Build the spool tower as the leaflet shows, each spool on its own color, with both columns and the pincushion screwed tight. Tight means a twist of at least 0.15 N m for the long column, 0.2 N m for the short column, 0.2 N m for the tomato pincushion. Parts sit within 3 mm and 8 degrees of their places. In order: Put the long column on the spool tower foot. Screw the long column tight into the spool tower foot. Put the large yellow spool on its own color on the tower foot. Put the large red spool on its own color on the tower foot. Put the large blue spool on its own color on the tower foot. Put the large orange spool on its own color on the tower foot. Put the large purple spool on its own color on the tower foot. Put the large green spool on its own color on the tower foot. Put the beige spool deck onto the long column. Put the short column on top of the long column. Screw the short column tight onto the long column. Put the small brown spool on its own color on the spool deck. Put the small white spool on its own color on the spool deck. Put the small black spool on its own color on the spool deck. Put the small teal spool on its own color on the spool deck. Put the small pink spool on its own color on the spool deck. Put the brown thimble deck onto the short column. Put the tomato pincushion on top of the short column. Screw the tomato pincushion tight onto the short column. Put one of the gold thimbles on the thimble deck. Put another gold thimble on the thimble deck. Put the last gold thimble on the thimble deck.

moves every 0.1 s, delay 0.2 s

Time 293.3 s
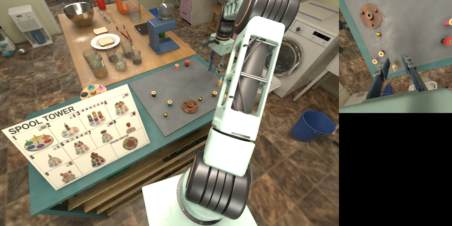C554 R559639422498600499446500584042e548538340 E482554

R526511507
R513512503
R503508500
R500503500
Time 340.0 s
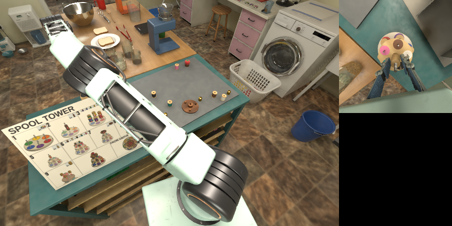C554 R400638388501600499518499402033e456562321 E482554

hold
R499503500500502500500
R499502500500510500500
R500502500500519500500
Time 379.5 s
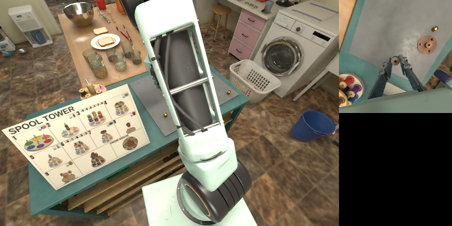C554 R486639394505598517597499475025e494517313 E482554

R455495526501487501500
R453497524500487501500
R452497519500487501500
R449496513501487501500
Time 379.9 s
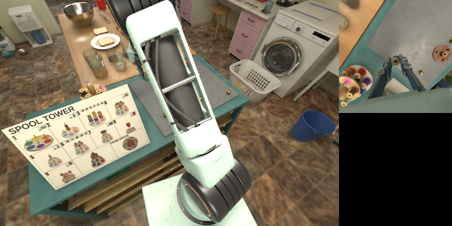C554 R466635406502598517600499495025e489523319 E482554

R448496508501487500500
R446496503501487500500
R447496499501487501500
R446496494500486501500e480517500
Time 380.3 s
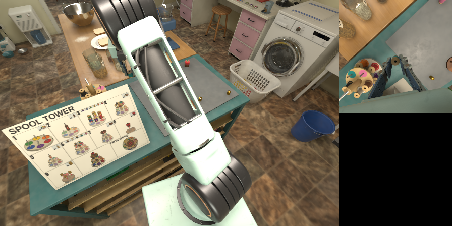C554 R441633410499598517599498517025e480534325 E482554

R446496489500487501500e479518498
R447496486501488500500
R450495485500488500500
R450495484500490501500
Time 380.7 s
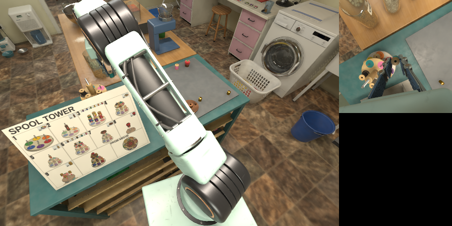C554 R420632406495598517594499534025e473540324 E482554

R453498485500493501500
R461504488500496501500
R473510492500497501500
R487511497
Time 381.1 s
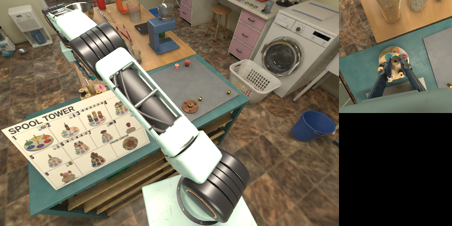C554 R399630399493598516589499546025e464550324 E482554

R496509499
R499506499
hold
hold
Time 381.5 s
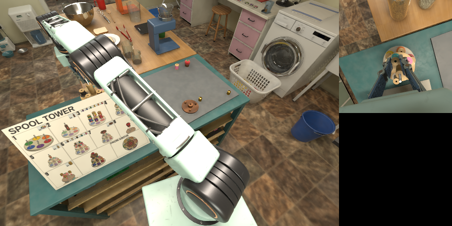C554 R394635397492598516588499548025e461557324 E482554

hold
R500501500
R499503499
R499506498
R500508498
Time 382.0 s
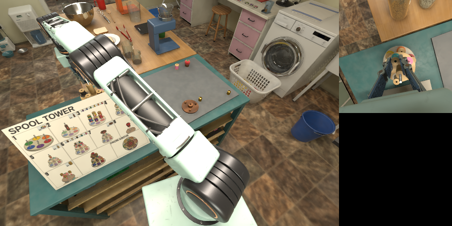C554 R394635397492598516588500548025e461557324 E482554

R501511499
R500512500
R500512500
R501510500
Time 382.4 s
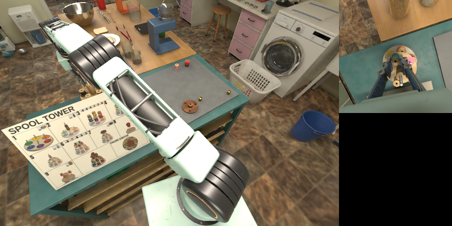C554 R394639397492598516588499548025e460557324 E482554

R501506500
hold
hold
R500499499500500500515
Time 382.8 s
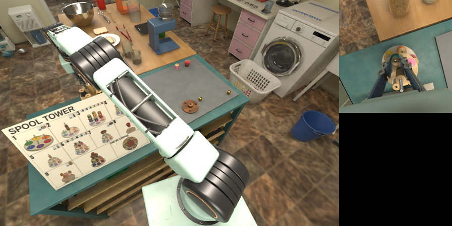C554 R394643397492598516588500548025e460558324 E482554

R500497499500500500509
R500490499
R500484501
R502479501
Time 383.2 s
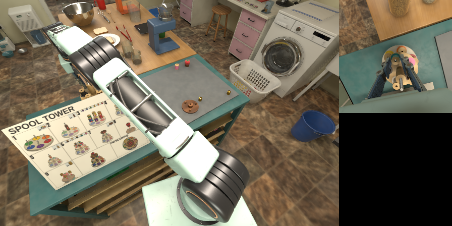C554 R394642396492598516588500548034e460557324 E482554

R506478503500500500506
R517484509
R530492517501500500500
R540499523502500501500
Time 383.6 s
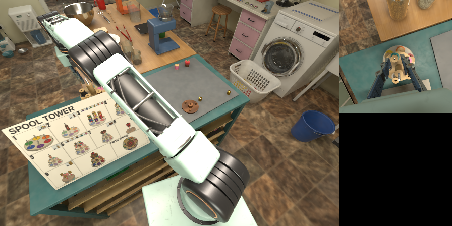C554 R396633398492598516588500548039e462554324 E482554

R544503524502500501500
R544506525503500501500
R543508526504499502500
R544509526504499502500
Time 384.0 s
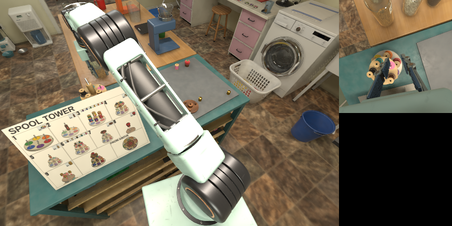C554 R415633409490598520588499548040e472543326 E482554

R545509526504500502500
R544509527504500502500
R544508527504499502500
R545508527504499502500
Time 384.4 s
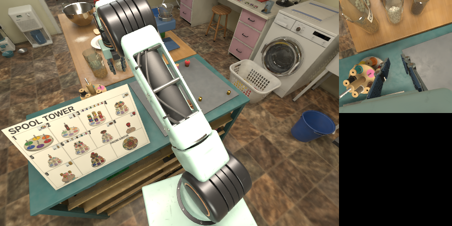C554 R435637421486596525587500549040e482539331 E482554

R546508526505499502500
R546508525505499502500
R545507525504499502500
R546507526504500502500
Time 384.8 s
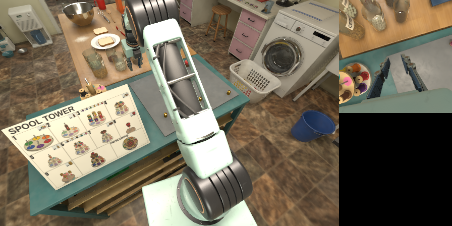C554 R452641432483594531586499550040e491538336 E482554

R544507525504500502500
R543507525504499502500
R545508527504499502500
R545509527504499503500
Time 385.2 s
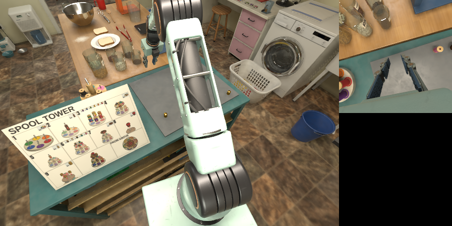C554 R472644444480591536586499551040e504540342 E482554

R545509526505500503500
R546509525504500502500
R546510525503499501500
R542511524502500501500
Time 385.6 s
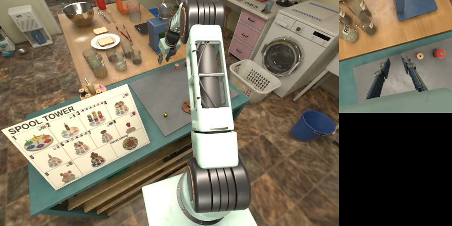C554 R494648457476588541585499552040e521548350 E482554

R537512521502500501500
R525513514
R511513507
R503508502
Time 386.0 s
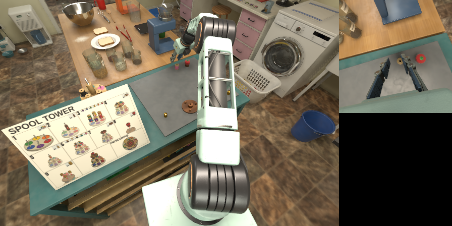C554 R509653466474587543585499553040e530560355 E482554

R500503500
hold
hold
R500510499
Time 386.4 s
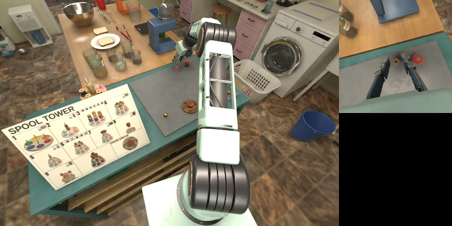C554 R510656467474586543585499552040e531562355 E482554

R500519498
R499522498
R499518499500500500477
R499511500
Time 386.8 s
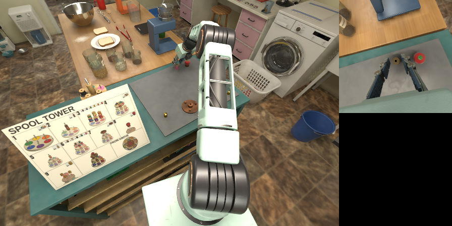C554 R510661466475586543585499552040e531563356 E482554

R499505500
hold
hold
R500494499
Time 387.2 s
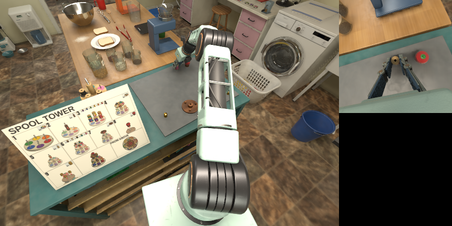C554 R510665466475586544585499552025e531566357 E482554

R499487499
R494482497e494484496
R487482494500499500500e491481495
R486485492500498500500e493483494
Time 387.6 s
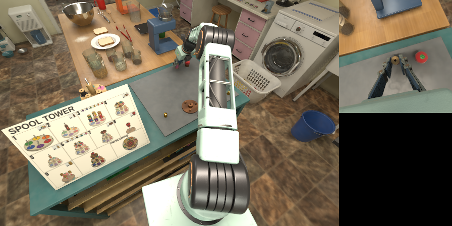C554 R509661466474586543585499552025e531564356 E482554

R488490491500498500500
R493495495
R497498499
hold
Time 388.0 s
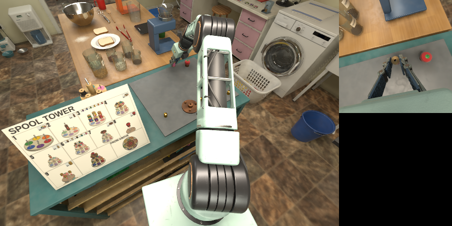C554 R504656462474586543584499554025e528557354 E482554

hold
R491495494500497500500
R480491487500494500500
R469489480500491500500
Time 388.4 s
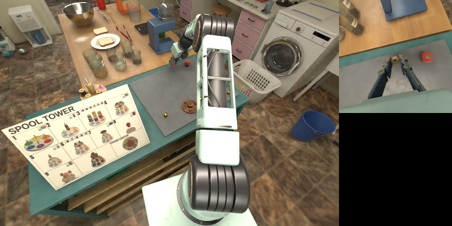C554 R503655462473586543584499555025e528556353 E482554

R463490476499487500500
R460490474499484500500
R460489473499483500500
R460488474500482500500
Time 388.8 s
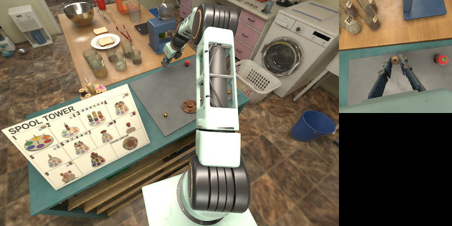C554 R490651452467586538574499568025e526549350 E482554

R460488475500483501500
R460489475499483501500
R461490475499483500500
R460491474499482500500
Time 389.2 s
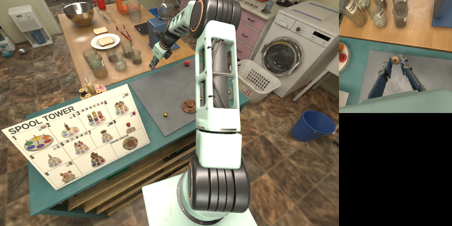C554 R472646441458586528554499584025e525544347 E482554

R459491474500482500500
R461490474500483500500
R461489474499483501500
R460488474499483501500
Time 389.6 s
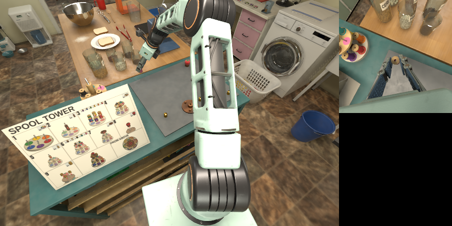C554 R455641429453587516530498596025e521542346 E482554

R460489474500483500500
R460489474500483500500
R460488474500483500500
R461488475500484501500
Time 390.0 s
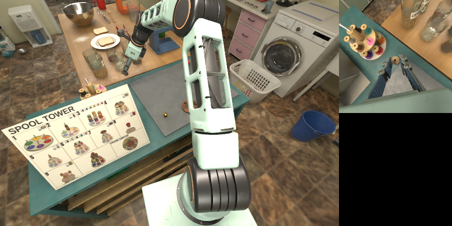C554 R437636417450587503504499600025e515542346 E482554

R461488474500485501500
R462491475500488500500
R462494475500492500500
R469500479500495500500
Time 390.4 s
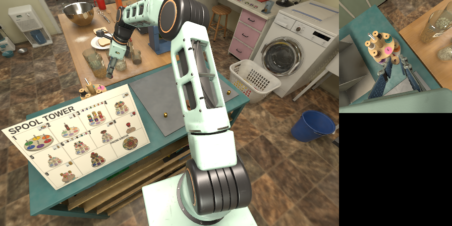C554 R420631405450586491480499598025e507544345 E482554

R480506486
R490509493
R497509498500500501500
R500506500
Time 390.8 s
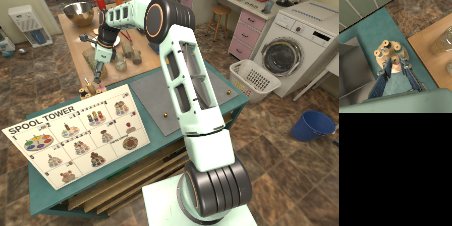C554 R409632397452587488474499597025e499545344 E482554

hold
hold
hold
R501502501
R501505501
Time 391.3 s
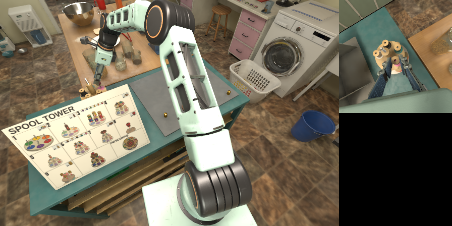C554 R408634397451586488474499596025e499546344 E482554

R501508501
R500510499
R500507499
hold
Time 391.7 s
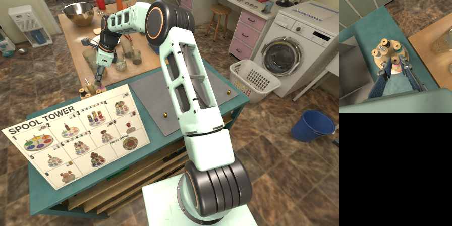C554 R409637397451586488474499596025e499547345 E482554

hold
R500505500
R500510500
R500512500
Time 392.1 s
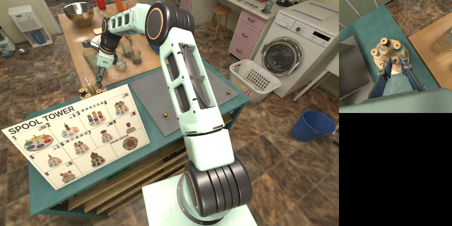C554 R409638397451586488474499596025e499547345 E482554

R500510500
hold
hold
R500501500
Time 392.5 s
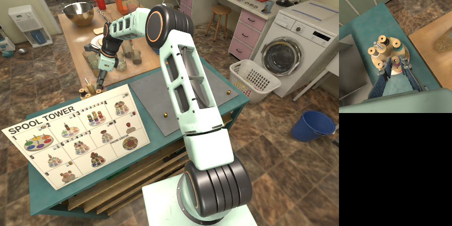C554 R409642397451586488474499596025e499550346 E482554

hold
R500501500500500500515
R500500500500500500509
R499497500
R499489500
R500483500
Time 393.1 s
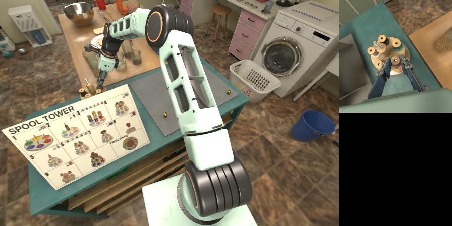C554 R409643397451586488474499596033e499550346 E482554

R503479500
R508479500500500499508
R522484498
R537492497500499498500
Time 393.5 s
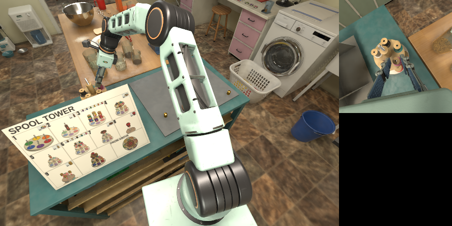C554 R409636397451586488474499597034e500546345 E482554

R549500497500499497500
R554507496501499496500
R555511496501498494500
R554511496501498492500
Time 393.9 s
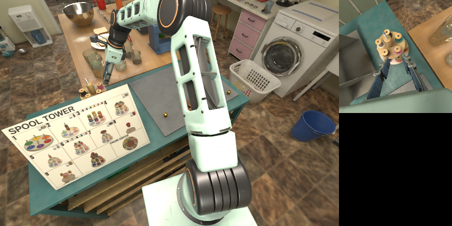C554 R424632396453588488473499596042e509538342 E482554

R553511497501498492500
R554511497502498492500
R555511497502498492500e512488490
R553510496501498492500e511489490
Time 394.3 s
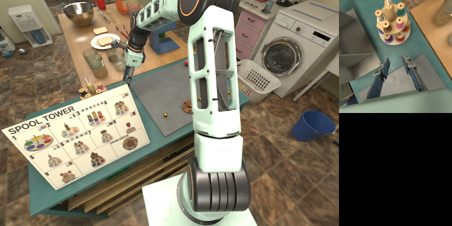C554 R448637395462592490471499596042e519532339 E482554

R553510495501498492500e512490491
R554511496502498492500e512491491
R554511495502498492500
R552510494502498493500
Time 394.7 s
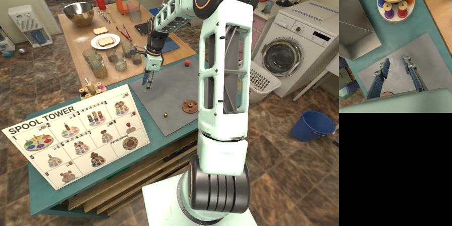C554 R472642394473596492468499595042e525527334 E482554

R553510494502498493500
R553511493502498492500
R553510494502498492500
R554510496503498492500
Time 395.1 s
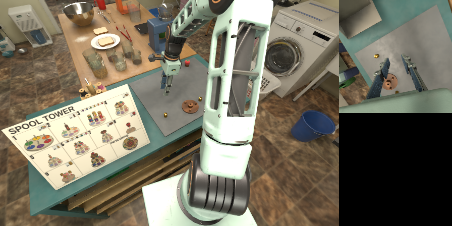C554 R495646392483598495465499594042e531523331 E482554

R555511497502498493500
R554511497502498494500
R554511497502499495500
R550508497501500496500
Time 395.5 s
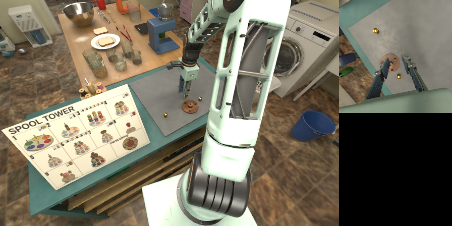C554 R522651390495600499462499593042e538522328 E482554

R538506497
R524504498
R511502499
R503501499
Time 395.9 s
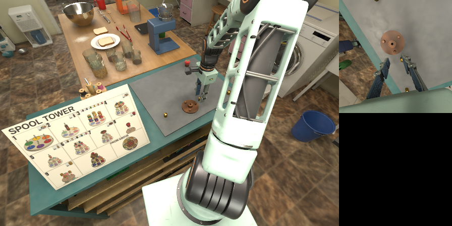C554 R540655389499600500461499592042e543523327 E482554

hold
hold
hold
B500505500
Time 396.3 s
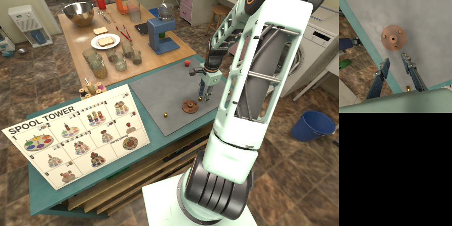C554 R543655389499600500462499592042e545523327 E482554

B501513500
B502521500
B502525500
B502525500
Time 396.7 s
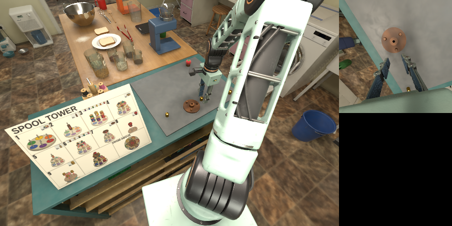C554 R543655389499600500462499592042e546523327 E482554

B501521500
B501513500
hold
hold
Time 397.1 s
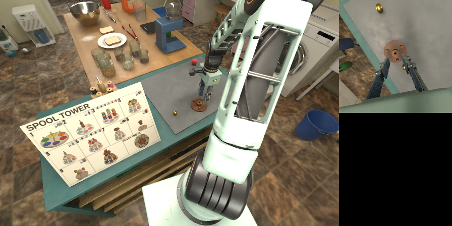C554 R543655389499600500462500592042e546523327 E482554

hold
hold
hold
hold
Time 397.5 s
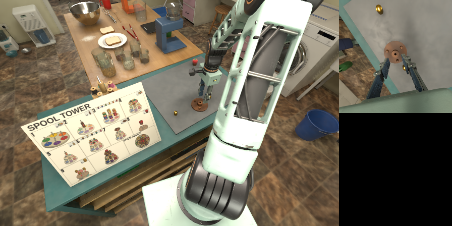C554 R543655389499600500462499592042e545523327 E482554

R498505500
R497510500
R498517500
R499520500
R500517500
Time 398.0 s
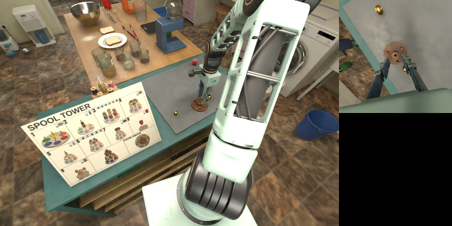C554 R542657389499600500462500592042e545524328 E482554

R500511500500500500479
R500506500
R500504501
hold
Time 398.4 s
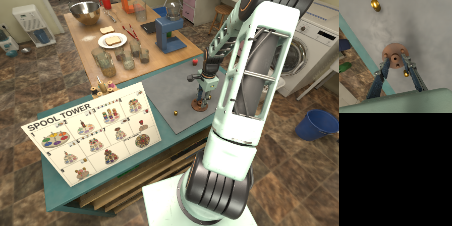C554 R542665389499600500462500592042e545528332 E482554

hold
hold
R500500500
R500494500
R500486501
